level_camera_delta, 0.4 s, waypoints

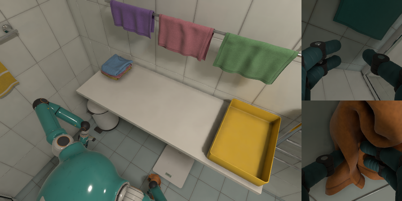R -13 1645 287, 0 100 6, 88 -2 48, 22, tips 0 -18 143, 12 19 145, -12 23 145. L -549 1266 508, -26 90 -35, 0 -37 -93, 27, tips 0 23 146, 12 -22 147, -12 -22 147. Base. Camera 1667, -2 79 61, 100 2 0

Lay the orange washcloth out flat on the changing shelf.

R497503497499500501517t500490503i500510501m500504501 L500500500500500500501t500501499i500499499m500500501 B500500500
